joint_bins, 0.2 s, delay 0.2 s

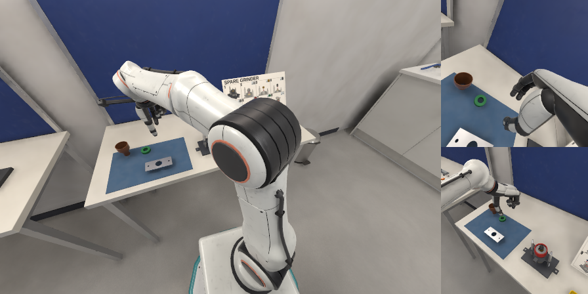R joints -31 11 88 -36 57 20, 632 304 161, -1 -1 -100, 99 10 -1, 60, tips 22 26 176, 34 108 178, 9 109 177, -14 57 93, -31 56 84. Torso joints 364. Camera 19 137 592, 68 -17 -72, -25 -97 0

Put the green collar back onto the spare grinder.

121 141 121 122 125 141 117 128 128 128 128 128 128 128 128 128 128 128 128 128 128 128 128
